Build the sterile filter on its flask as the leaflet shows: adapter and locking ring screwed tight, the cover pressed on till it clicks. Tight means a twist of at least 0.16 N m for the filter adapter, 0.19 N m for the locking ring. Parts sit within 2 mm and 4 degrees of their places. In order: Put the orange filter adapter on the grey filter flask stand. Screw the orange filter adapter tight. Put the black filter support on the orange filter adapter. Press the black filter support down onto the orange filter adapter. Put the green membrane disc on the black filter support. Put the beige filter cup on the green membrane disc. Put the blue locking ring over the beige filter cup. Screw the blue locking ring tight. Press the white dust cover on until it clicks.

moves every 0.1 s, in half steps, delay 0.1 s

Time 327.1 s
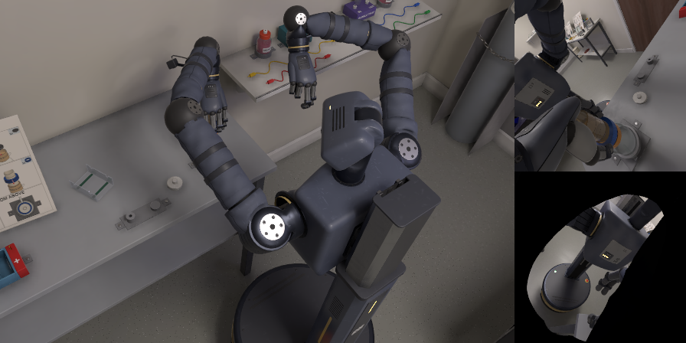C551 R553750519500600500526500403043t515518625i523576625m506576625r490540566l479539560e618721547 L484776512500600500482500598051t515485624i521419625m504417626r487424622l473422609e473718462

hold
L503500501500500500500
Lt499485498i499509499m501507499
L501500502500496500500t500495500i500503500m500502500r500501500
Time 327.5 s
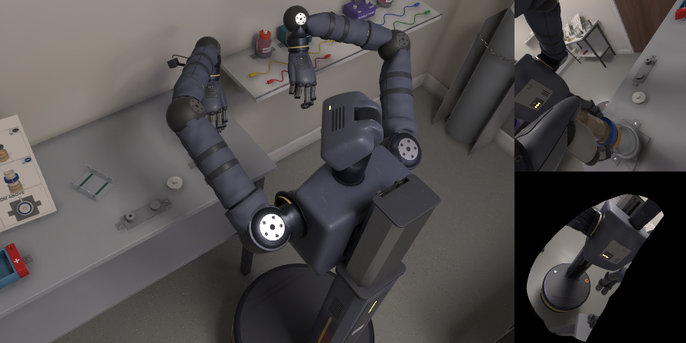C551 R553750519500600500526500403043t515518625i523576625m506576625r490540566l479539560e618721547 L484776512500600500482500598052t515485624i521419625m504417626r487424622l473422609e474717462

L501500502500490500500t500501500i500499500m500499500r500499500l500499500
L502500499500474500500t500502500i500498500m500498500r500498500l500497500e482514494
L502500499500452500500t500503500i500497500m500497500r500496500l500496500
L499500498502422499500t500504500i500496500m500496500r500495500l500495500
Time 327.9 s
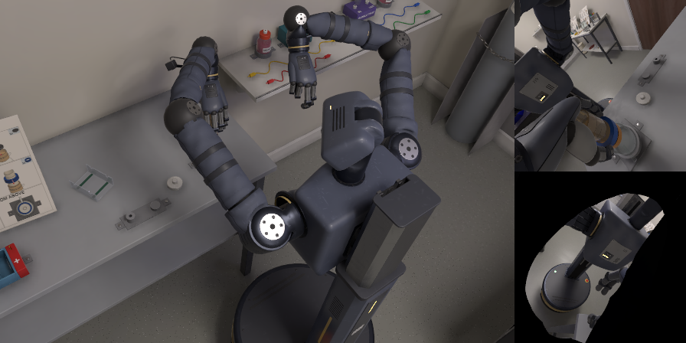C551 R553749519500600500526500403043t515518625i523576625m506576625r490540566l479539560e618721547 L484776512500600500468500595056t515487624i522417625m504415626r487423622l473420609e472718462

L498500496502398499500t500506500i499495500m500496500r500491500l500491500
L500500494500386500500m500499500l500493500e430526429
L501500493500382500500t500503500i499500500m500502500e417548413
L502500495499382498500i500502500e421552403
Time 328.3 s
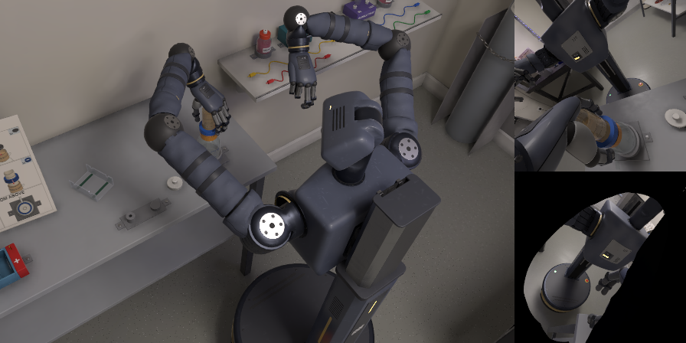C551 R553750519500600500526500403043t515518625i523576625m506576625r490540566l479539560e618721547 L484776512499600500412499547066t514493624i521412625m504412626r487414622l473411609e461722452

L503498497501382497500
L504498498502382499500
L506496498503384501500e480468398
L506498498502392499500
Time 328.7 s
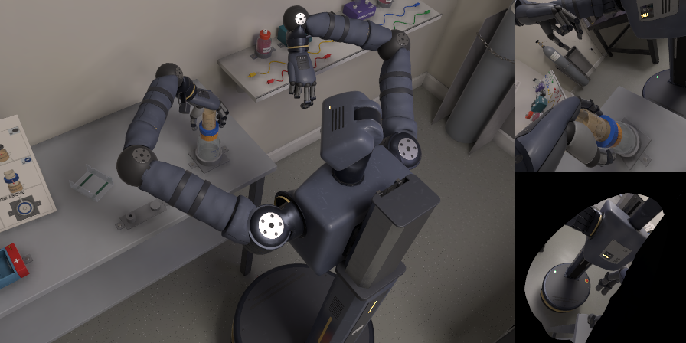C551 R553750519500600500526500403043t515518625i523576625m506576625r490540566l479539560e618721547 L485776511499600499408499461065t515493624i521414625m504414626r487414622l473411609e449727431

L504498500502398499500e511442433
L503500501502408499500
L504498500503418501500e542416472
L505500502503424501500
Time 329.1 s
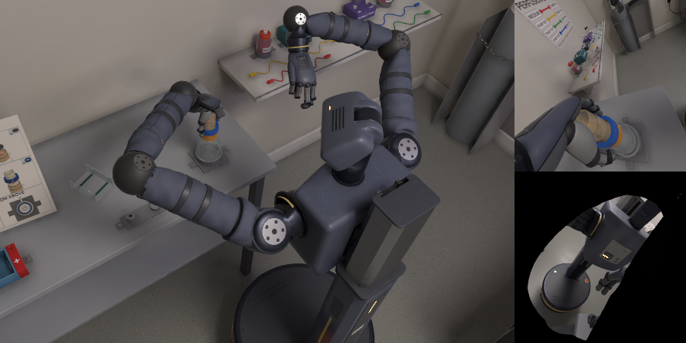C551 R553750519500600500526500403043t515518625i523576625m506576625r490540566l479539560e618721547 L486776511500600499458499409065t515493624i521414625m504414626r487414622l473411609e450716416

L503500503500426500500e582392510
L503500503500428500500
L501498502501430502500e601410530
L501498502500430500500e578444531
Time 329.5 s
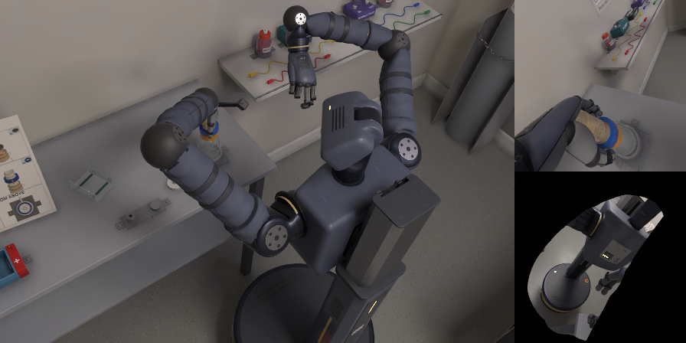C551 R553750519500600500526500403043t515518625i523576625m506576625r490540566l479539560e618721547 L486776512500600500511500401065t515493624i521414625m504414626r487414622l473411609e467693418

L499500503500420500500e544476538
L499500503500410500500e516502550
L498500505500400500500e496522564
L499500507500390500500e487542583
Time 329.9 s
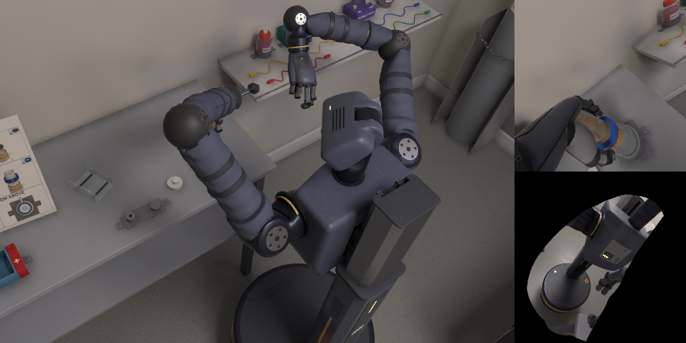C551 R553750519500600500526500403043t515518625i523576625m506576625r490540566l479539560e618721547 L486776512500600500567500426065t515493624i521414625m504414626r487414622l473411609e478687426

L500500504500384500500e504540594
L499502503500382500500e516540593
L500502500499394498500e505550580
L499502498497414499500
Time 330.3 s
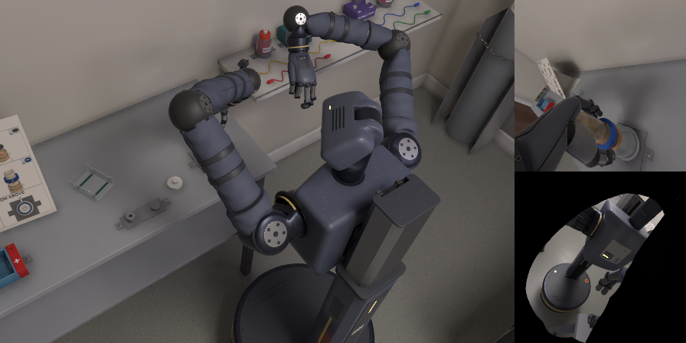C551 R553750519500600500526500403043t515518625i523576625m506576625r490540566l479539560e618721547 L485776514499600501600501501065t515493624i521414625m504414626r487414622l473411609e478695444

L497502499497438499500
L499502498499462498500
L501500497499480498500
hold
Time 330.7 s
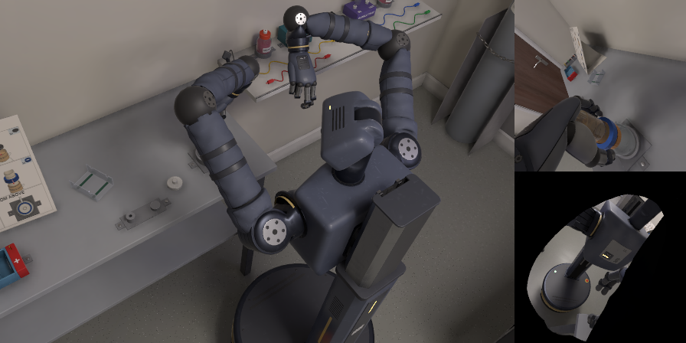C551 R553750519500600500526500403043t515518625i523576625m506576625r490540566l479539560e618721547 L485776513500600500591500541065t515493624i521414625m504414626r487414622l473411609e480700453

L500500500
hold
Li500501500m500501500r501501500l500501500
Lt500491500i500510500m500510500r501509500l500506500
L500500500500504500500t501497500i500502500m500501499r500506500l500506500
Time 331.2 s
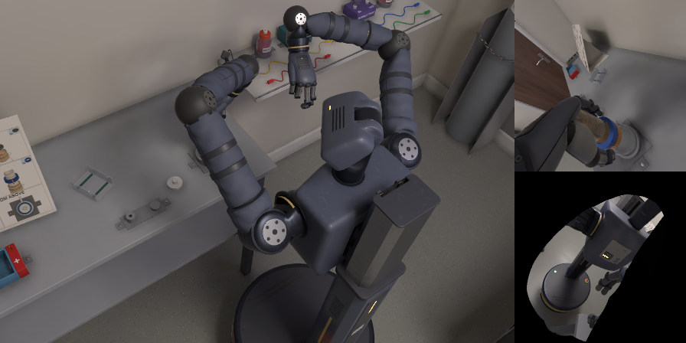C551 R553750519500600500526500403043t515518625i523576625m506576625r490540566l479539560e618721547 L485776513500600500591500542064t515493624i521414625m504414626r487414622l473412609e480701454

L500500500500508500500t501488499i500505500m500502499r500505500l500505500
L503500501500512500500t501482498i500508500m500503499
L503500501500522500500t501476496i500512499m500506499
L502500499500538500500t501479497m500507499
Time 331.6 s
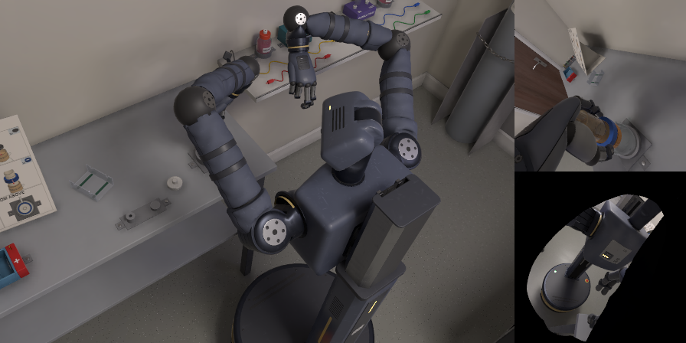C551 R553750519500600500526500403043t515518625i523576625m506576625r490540566l479539560e618721547 L485776513500600500593500536053t516485624i521418626m504416625r488420622l473418609e480701453

L501500497500564500500t501477495i499517497m501512498r500505500l500505500e453510463
L501500497500594500500m501513498
L501500497502612499500
L502500495502616499500t500475495i499515498m501511498l500502500e431520410
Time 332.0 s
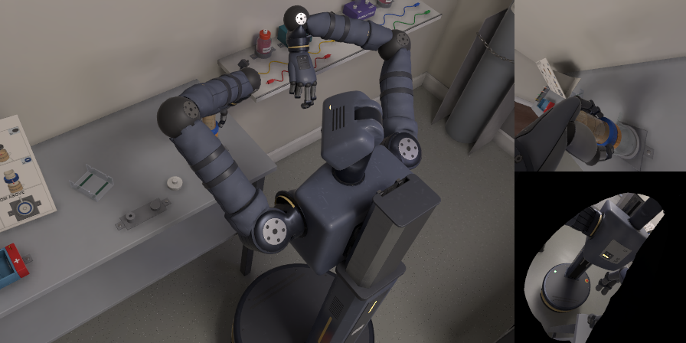C551 R553750519500600500526500403043t515518625i523576625m506576625r490540566l479539560e618721547 L486776513500600499598500480051t516485624i521420625m504418625r488424622l473422609e471702446

L502500495500616500500
L502500495500616500500
L500500494502608499500e440556417
L498500494502596499500
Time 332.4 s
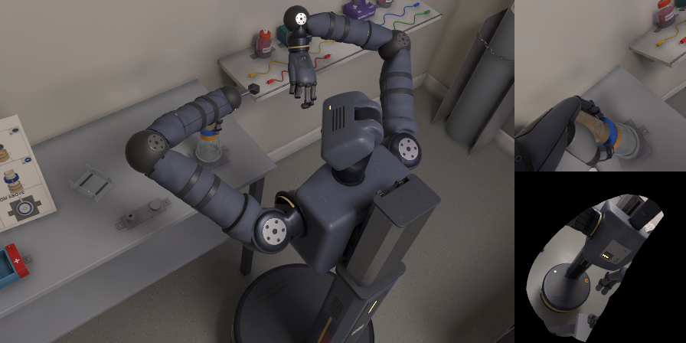C551 R553750519500600500526500403043t515518625i523576625m506576625r490540566l479539560e618721547 L487776512500600499548500413052t516486624i521420625m504418625r488425622l473424609e456710427

L498500494500590500500
L497500497500584500500
L495500498501582497500e471566486
L495500498499582498500e470586506
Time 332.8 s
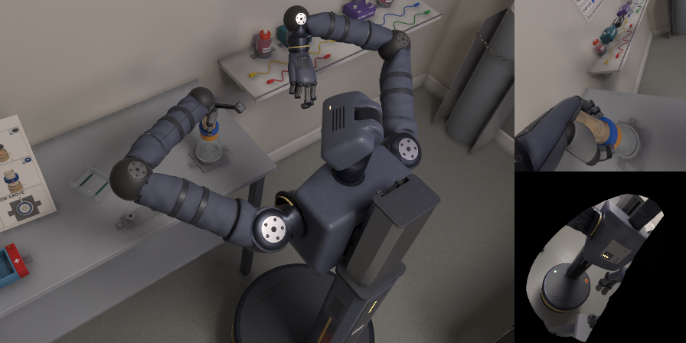C551 R553750519500600500526500403043t515518625i523576625m506576625r490540566l479539560e618721547 L487776512499600500484500401052t517486624i521420625m504418625r488425622l473424609e448721416

L493500499499586498500
L493500499499590498500t498475494
L493500499499598498500
L491502499499608498500
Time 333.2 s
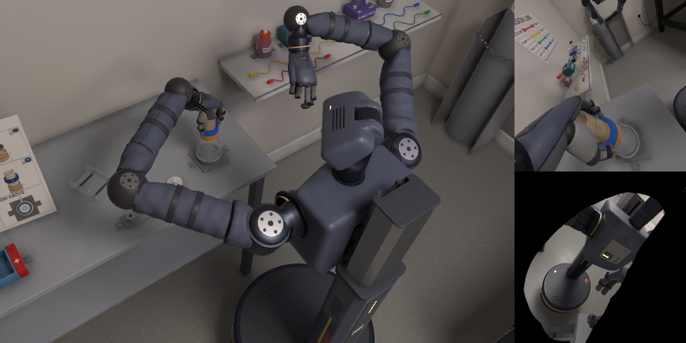C551 R553750519500600500526500403043t515518625i523576625m506576625r490540566l479539560e618721547 L486776511499600500427499432051t517485624i521419625m504418625r488425622l473424609e444736420

L492500501499614498500t497475495r500504499
L493500503498616501500e536512604
L495500504498618501500e548500606
L496500506498618501500
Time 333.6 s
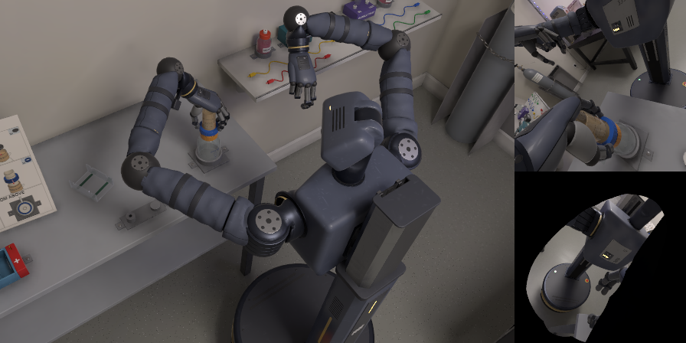C551 R553750519500600500526500403043t515518625i523576625m506576625r490540566l479539560e618721547 L485776511499600501400499510052t516485624i521419625m504417625r487425621l473424609e448742438

L496500506498608501500e556482589
L499500507498592501500e555442562
L500500504498576501500e557412544
L500500504499564503500e558412530
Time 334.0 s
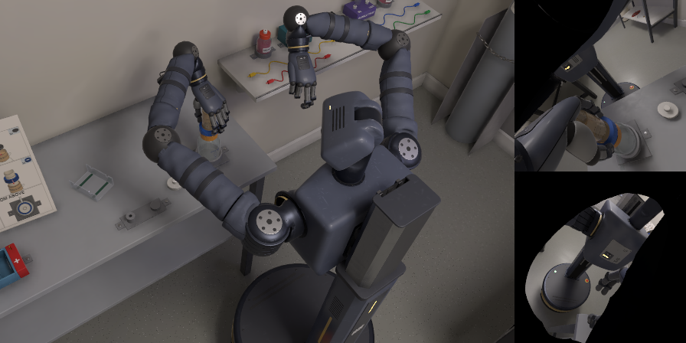C551 R553750519500600500526500403043t515518625i523576625m506576625r490540566l479539560e618721547 L484776512501600501434500575052t517485624i521419625m504417625r487426621l473424609e459736455

L500500504499556503500e553430524
L499500503498548501500t493476495r501499500e544450519
L499500503500542500500e536464513
L499500503500536500500t490476494i501517498r501498501e528474510
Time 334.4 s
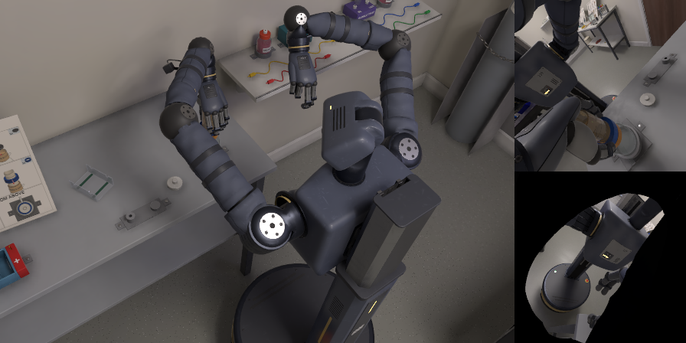C551 R553749519500600500526500403043t515518625i523576625m506576625r490540566l479539560e618721547 L484776512500600500467500594051t520484624i520419625m504418625r487427621l473424609e469721461

L502500504500526500500r501502500
L506500504501514502500
Lt488478494i500514498m501512498
hold
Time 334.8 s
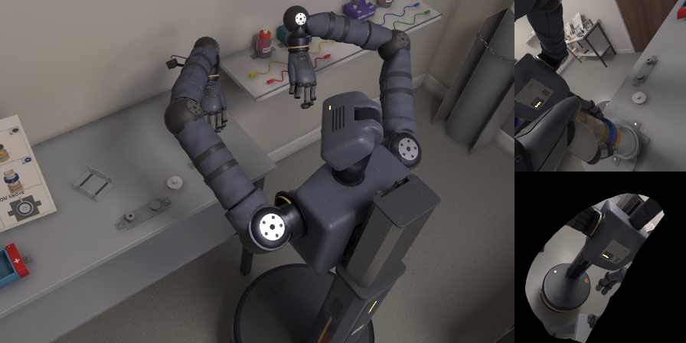C551 R553749519500600500526500403043t515518625i523576625m506576625r490540566l479539560e618721547 L483776512500600500481500598049t520483624i522421625m504418625r487426621l473424609e473718462

Lt487478494
Lt493488498i499508499m501506499r501501500
L505506502t500499500i500501500m500501500r500501500
Lt501501500i500499500m500499500r500499500l500498500
L503504503t500502500i500497500m500497500r500497500l500497500
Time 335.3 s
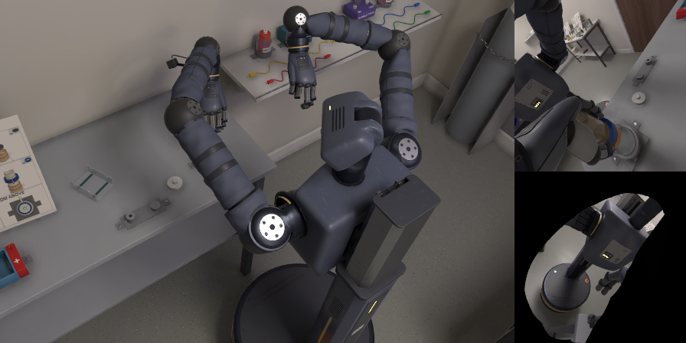C551 R553749519500600500526500403043t515518625i523576625m506576625r490540566l479539560e618721547 L483776512500600501481499598050t520484624i522420625m504418626r488426621l473424609e473718462

L503494503t499503500i500496500m500496500r500495500l500495500e512490504
L503478503t497509500i500493500m500493500r500490501l500490500e522472502
L503456501500490500500t496510500i499493500m500494500r500487500e533456497
L501434497500470500500t496507500i499496500m500498500r500490500e545442494
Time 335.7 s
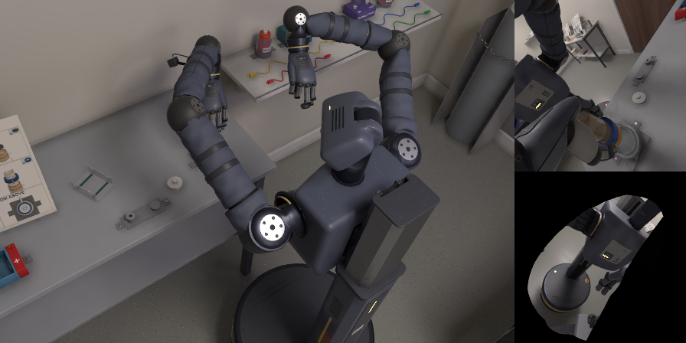C551 R553750519500600500526500403043t515518625i523576625m506576625r490540566l479539560e618721547 L484774513500600500482500598059t521488624i522415625m504413626r488421621l472418609e475715462

L501424497500450500500t496502500i499500500m500502500r500495500e547440489
L504426494502440499500i500501500l500499500e516458476
L509444479500434500500e462484455
L512472456499428498500t499500500l500499500e421500422
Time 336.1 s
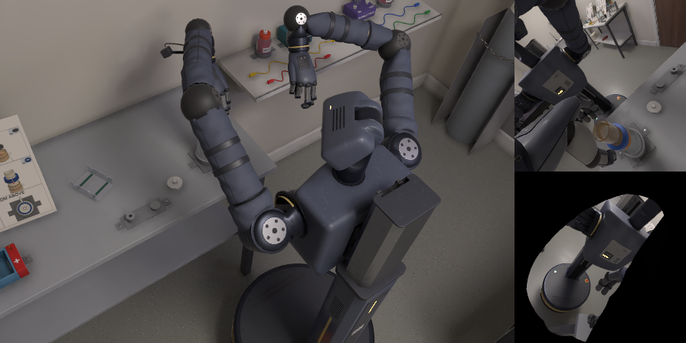C551 R553749519500600500526500403043t515518625i523576625m506576625r490540566l479539560e618721547 L485759512500600501452499587067t516494624i521412625m504412626r487411621l472412609e482704459

L516498439499422498500l500499500e404508397
L516512433500418500500e401522380
L511518433500416500500e405538373
L501524435501416497500e414554369
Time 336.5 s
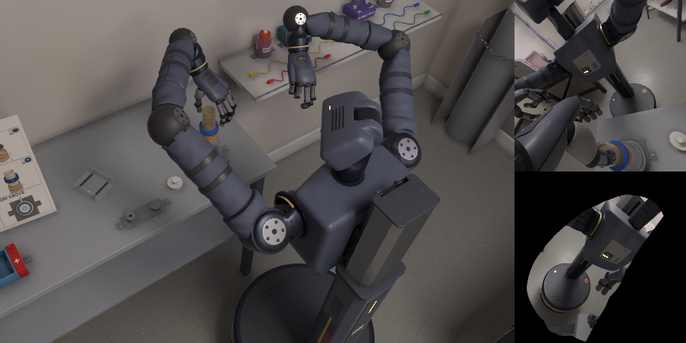C551 R553750519500600500526500403043t515518625i523576625m506576625r490540566l479539560e618721547 L488757501499600500412499547067t515494624i521412625m504412626r488411622l472410609e464705439

L488532440501416497500e427568370
L475540445501416497500e443574372
L461546453500420500500e465560378
L450552462500424500500
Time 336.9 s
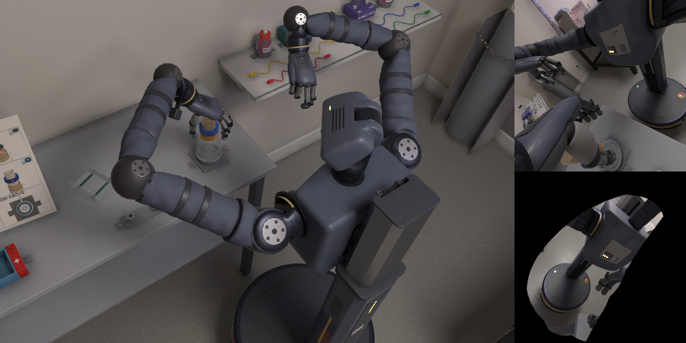C551 R553750519500600500526500403043t515518625i523576625m506576625r490540566l479539560e618721547 L486763488500600500401500485067t515494624i521412625m504412626r488411622l472410609e449718411

L437562474500438500500e485564415
L425574485500464500500e487562447
L425584496500484500500e491544478
L437582504e493528499
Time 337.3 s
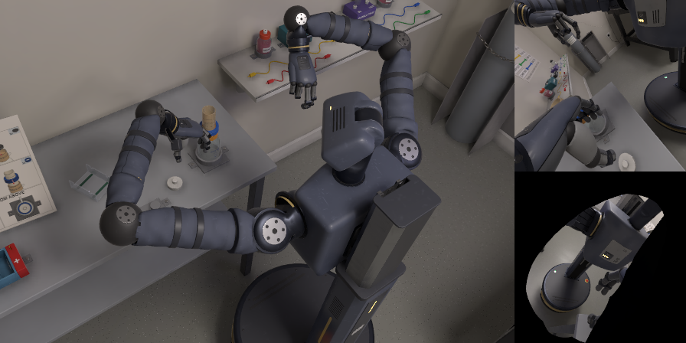C551 R553749519500600500526500403043t515518625i523576625m506576625r490540566l479539560e618721547 L472777482500600500417500444067t515494624i521412625m504412626r488411622l472410609e445731393

L457572505
L474558504
L486546502
L494532500
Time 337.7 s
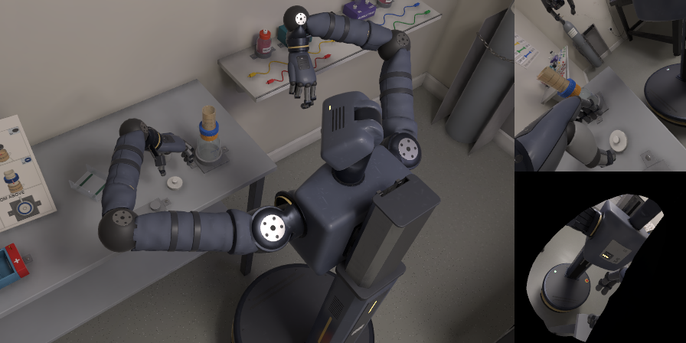C551 R553750519500600500526500403043t515518625i523576625m506576625r490540566l479539560e618721547 L462793482500600500418500442067t515494624i521412625m504412626r488411622l472410609e444736393

L498520501
L501512502
hold
L500502500
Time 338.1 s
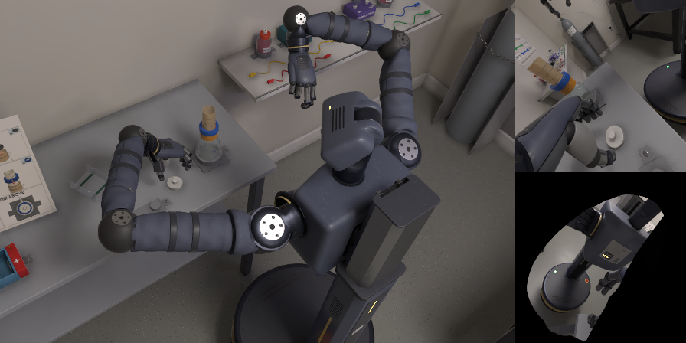C551 R553750519500600500526500403043t515518625i523576625m506576625r490540566l479539560e618721547 L461798483500600500418500442067t515494624i521412625m504412626r488411622l472410609e443738394

hold
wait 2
L501508497t500494500i500505500m500505500r500505500l500504500
L501518497
L499530498m500505500r500505500l500504500
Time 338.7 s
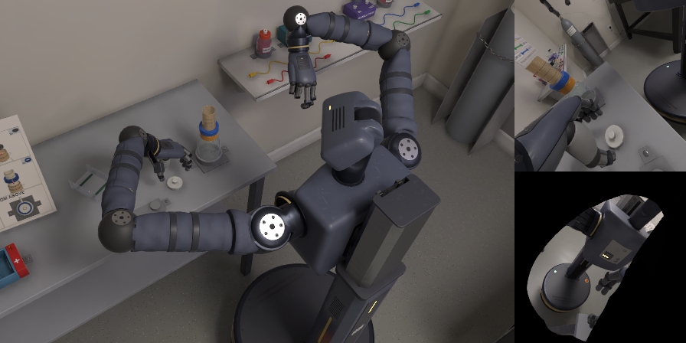C551 R553750519500600500526500403043t515518625i523576625m506576625r490540566l479539560e618721547 L461799483500600500418500442066t515493624i521413625m504413626r488412622l472411609e443739394

L500534500t500495500i500505500m500505500r500505500l500504500
L500532500t500496500i500505500m500505500r500505500l500505500
L500526500t500496500i500505500m500506500r500505500l500505500
L500516500t500496500i500505500m500506500r500505500l500504500
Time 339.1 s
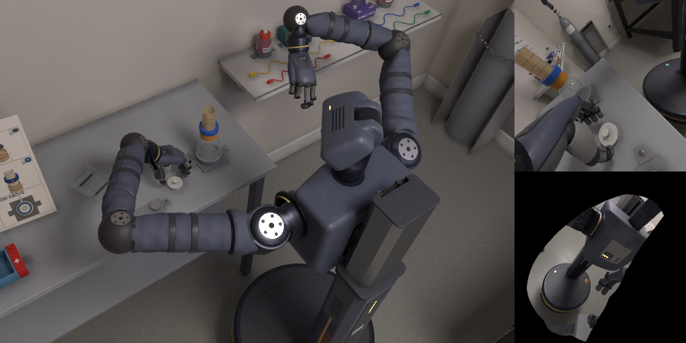C551 R553750519500600500526500403043t515518625i523576625m506576625r490540566l479539560e618721547 L461806482500600500418500442052t515487624i521420625m504420626r488419622l472418609e443741394

L500508500t500496500i500505500m500506500r500505500l500505500
Lt500496500i500505500m500506500r500505500l500505500
Lt500496500i500505500m500506500r500505500l500505500
Lt500496500i500505500m500506500r500505500l500505500
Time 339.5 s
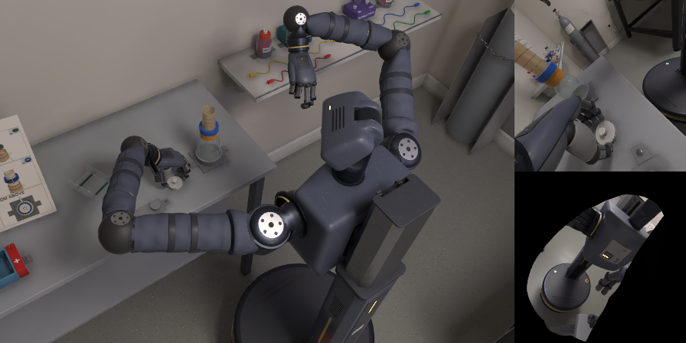C551 R553750519500600500526500403043t515518625i523576625m506576625r490540566l479539560e618721547 L461808482500600500418500442041t515482624i521426626m504427626r488425622l472424609e442742395

Lt500496500i500505500m500506500r500505500l500505500
Lt500496500i500506500m500506500r500505500l500505500
Lt500496500i500506500m500506500r500505500l500505500
Lt500496500i500506500m500506500r500505500l500505500
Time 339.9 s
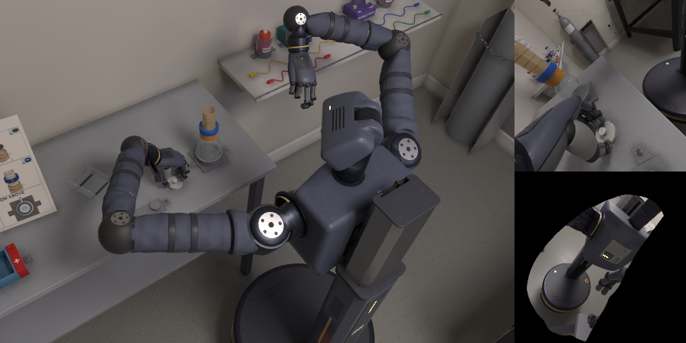C551 R553750519500600500526500403043t515518625i523576625m506576625r490540566l479539560e618721547 L461808482500600500418500442030t515478624i521432626m504434626r488431622l472430609e442742395

Lt500496500i500506500m500506500r500505500l500505500
Lt500495500i500506500m500506500r500505500l500506500
Lt500495500i500506500m500506500r500505500l500506500
Lt499495500i500506500m500506500r500505500l500506500
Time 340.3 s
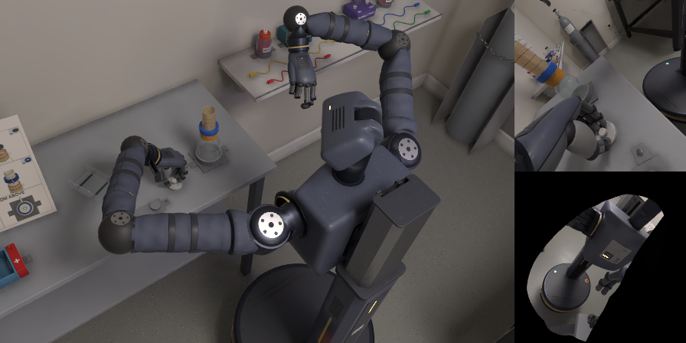C551 R553750519500600500526500403043t515518625i523576625m506576625r490540566l479539560e618721547 L461808482500600500418500442018t516473624i521439626m504442626r488437622l472436609e442742395

Lt499495500i500506500m500506499r500505500l500506500
Lt499500500i500506500m500502499r500505500l501506500
Lt500496499i500502499m500503499r500509500l501508500
Lt501487496i499505497m501504498r500508500
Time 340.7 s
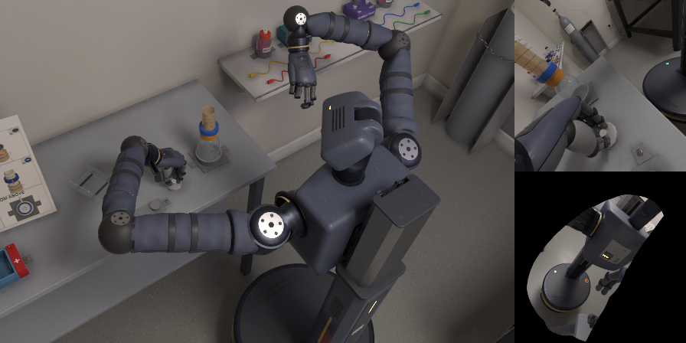C551 R553750519500600500526500403043t515518625i523576625m506576625r490540566l479539560e618721547 L461808482500600500418500442010t515470625i521445626m503446626r488443622l472443609e442742395

Lt502482494i499506496m501505497
hold
Lt501485496i500508497m500507497r500502500l500501500
Li499509497
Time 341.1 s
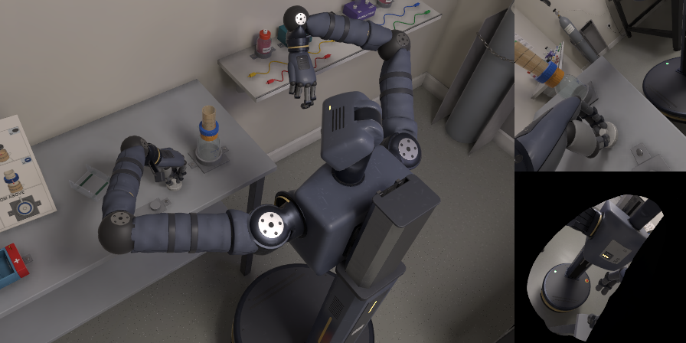C551 R553750519500600500526500403043t515518625i523576625m506576625r490540566l479539560e618721547 L461808482500600500418500442007t516467624i521445625m504445626r488451622l473449609e442742395

L500494500
L500484500
L502462499
L503440501
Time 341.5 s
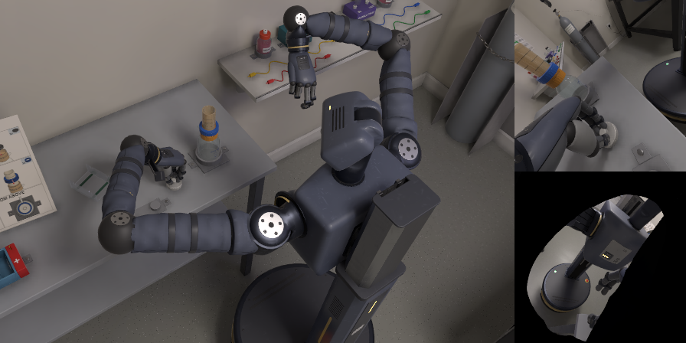C551 R553750519500600500526500403043t515518625i523576625m506576625r490540566l479539560e618721547 L461807482500600500418500442007t516467624i520445625m503446626r488453622l473450609e442741394

L504410505
L509384511t499486496
L517372521e507456517
L525372529t499484494i500511496m501508496e508446531
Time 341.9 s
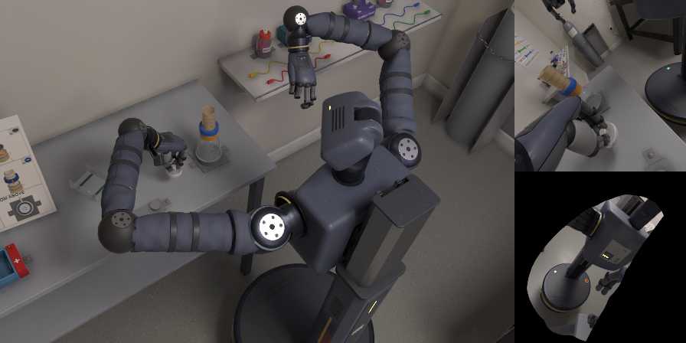C551 R553750519500600500526500403043t515518625i523576625m506576625r490540566l479539560e618721547 L462788484500600500418500442007t516467624i520445625m503446626r488453622l473450609e443737394

L535376538t500484495e512442545
L544384549t500486496i500509497m501507497e515442557
L550394559e519442568
L555406566e526442574
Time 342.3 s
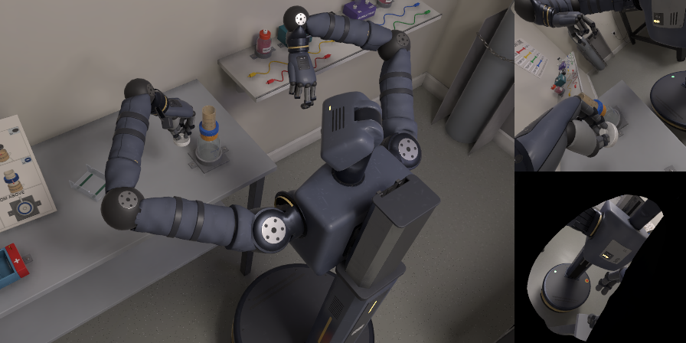C551 R553750519500600500526500403043t515518625i523576625m506576625r490540566l479539560e618721547 L469761492500600500418500442007t515467624i521445625m503446626r488453622l473450609e446725403

L558430567e528450573
L556452563t500485494m502508496e527462567
L543484552t500485495e519480551
L530512535t499486495m501507496e509496533
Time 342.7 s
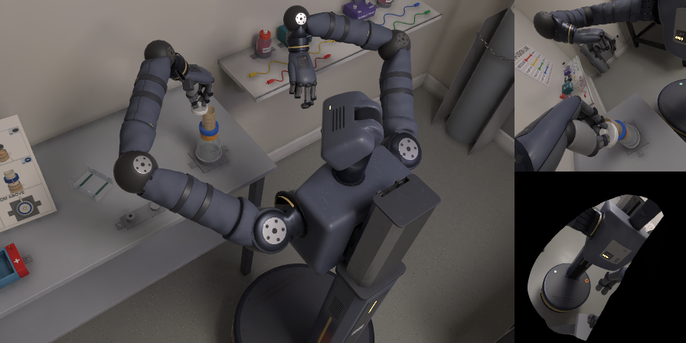C551 R553750519500600500526500403043t515518625i523576625m506576625r490540566l479539560e618721547 L481745506499600500418499442007t515467624i521445626m503446626r488453622l473450609e452714419

L515526520e501504513
L505526507
L503516501t500486496
L502510499
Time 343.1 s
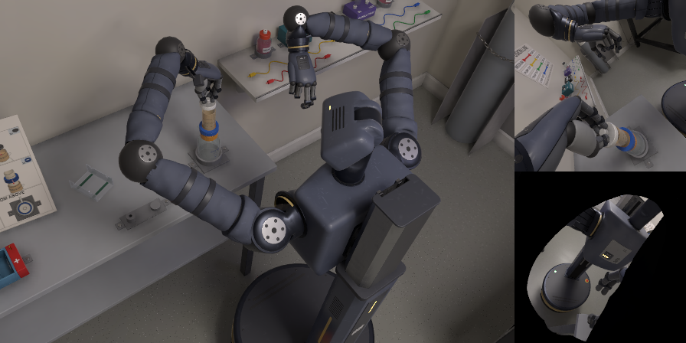C551 R553750519500600500526500403043t515518625i523576625m506576625r490540566l479539560e618721547 L485749511500600500418500442007t515468624i521446626m503446626r488453622l473450609e453714423

hold
hold
hold
hold
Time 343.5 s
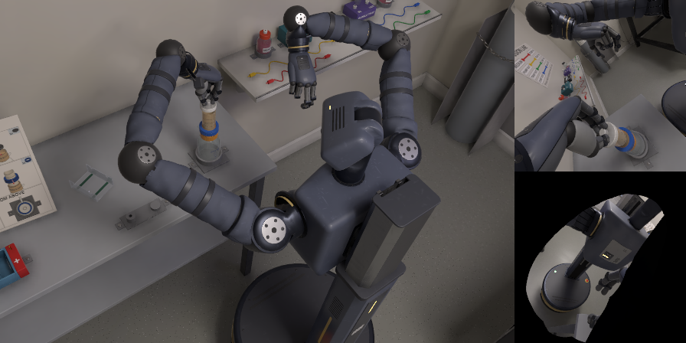C551 R553750519500600500526500403043t515518625i523576625m506576625r490540566l479539560e618721547 L485750511500600500418500442007t515468624i521446626m503446626r488453622l473450609e452714423

L500500500
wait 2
L502502499504500500500
L504504498510500503500
L504506498512500504500
L504506498513500505500
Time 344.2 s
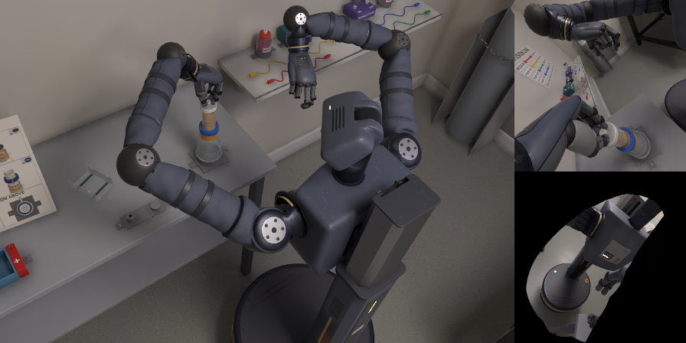C551 R553750519500600500526500403043t515518625i523576625m506576625r490540566l479539560e618721547 L486751511498600505418501442007t515468624i521446626m503446626r488453622l473450609e452715422

L504508498510500504500
L504508498510500503500
L502506499
hold
